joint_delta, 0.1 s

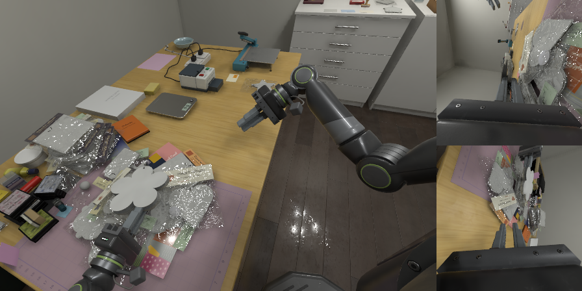R joints 30 -7 85 48 -90 35, 569 34 937, 13 82 -56, 18 54 82, 14. L joints -10 39 79 142 -49 -15, 474 388 854, 78 -62 -7, -12 -4 -99, 7. Torso joints 747. Camera 153 265 1352, 65 -22 -73, -39 -92 -6

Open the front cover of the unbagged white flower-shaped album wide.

R500501499501500500500 L510484565439534559499
